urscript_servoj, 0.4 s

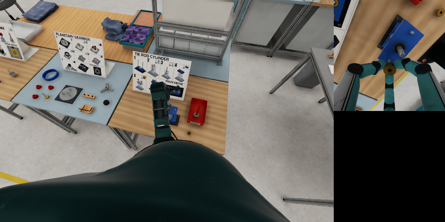R joints -19 22 84 -12 -68 -162, 551 139 982, 0 0 -100, -100 -3 0, 20, tips 0 -17 152, 16 9 152, -16 9 152. Torso joints 842. Base. Camera 95 13 1720, 48 11 -87, 21 -98 0
servoj([-0.3309, 0.3864, 1.4655, -0.2044, -1.1818, -2.8341])
rq_move(221)
set_thumb([0.000, -0.017, 0.152])
set_index([0.016, 0.009, 0.152])
set_middle([-0.016, 0.009, 0.152])
set_torso([0.842])
set_base([0.000, 0.000, 0.0000])

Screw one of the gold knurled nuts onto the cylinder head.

servoj([-0.3328, 0.3836, 1.4615, -0.2091, -1.1750, -2.8299])
rq_move(247)
set_thumb([0.000, -0.004, 0.145])
set_index([0.001, 0.000, 0.143])
set_middle([0.000, -0.003, 0.142])
